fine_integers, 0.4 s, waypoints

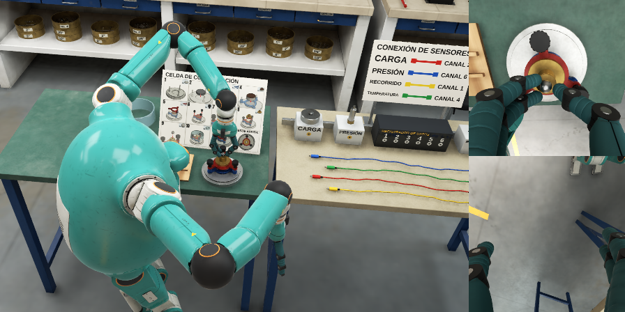R 296 -383 163, 0 0 -100, 0 100 0, 126, tips 0 -75 146, 12 74 147, -12 74 147. L 377 119 108, -1 1 -100, 82 -57 -1, 12, tips 0 16 146, 12 -14 147, -12 -12 147. Base. Camera -189 -1078 1260, 34 67 -66, 91 -42 4
29638,-38281,16300,25,-31375,-21,12610,0,-7490,14558,1152,7366,14673,-1151,7366,14673,37732,11890,10843,-27727,-14505,98,1212,0,1575,14608,1152,-1447,14747,-1151,-1246,14693,0,0,0

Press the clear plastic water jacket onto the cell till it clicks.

29638,-38278,16297,26,-31375,-21,12610,0,-7487,14560,1152,7360,14675,-1152,7360,14675,37735,11897,11244,-27725,-14506,98,2168,0,2412,14519,1152,-2234,14651,-1151,-2322,14692,-2,1,0
